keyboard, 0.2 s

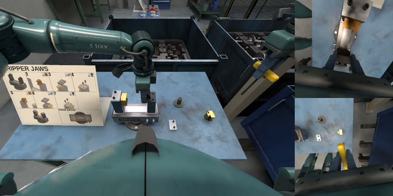R 354 237 291, 0 100 0, 98 0 19, 16. L -14 371 320, 0 100 0, 0 0 100, 40. Base. Head -1 51. Camera 567, 0 77 63, 100 0 0

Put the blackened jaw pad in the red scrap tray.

R> x16 L> d1 r29 x10
